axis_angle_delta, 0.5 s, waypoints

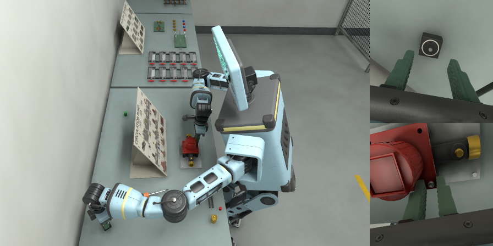R 299 -14 66, 6 12 -99, 38 -92 -9, 16. L 550 573 64, -1 0 -100, -82 57 0, 50. Base. Camera 88 1047 1260, 18 -69 -70, -95 -30 4

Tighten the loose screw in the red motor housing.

right position: -0.1 -0.2 0.4; rotation: -0.02 -0.15 0.99 40.5; gripper: 1.2
left position: 0.0 0.0 0.0
base: 0.0 0.0 0.0
